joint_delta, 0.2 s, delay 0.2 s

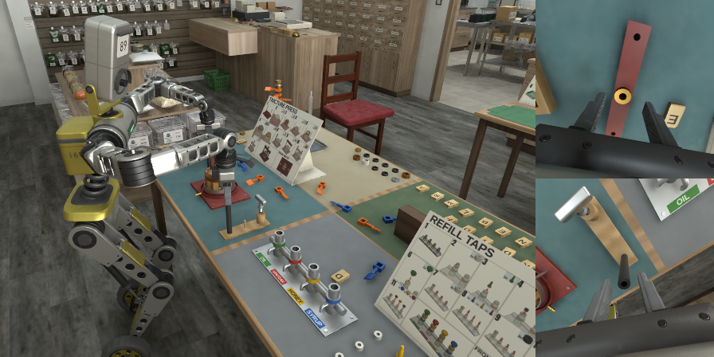R joints 115 59 -110 102 -78 89 -139, 438 -295 151, 0 0 -100, -1 -100 0, 38. L joints 103 73 -110 113 -90 81 -48, 386 339 62, 0 0 -100, 100 6 0, 56. Torso joints 345. Base. Camera 404 -1390 817, 13 87 -48, 99 -15 0

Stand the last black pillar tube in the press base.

R495501498502496494501500 B500500500
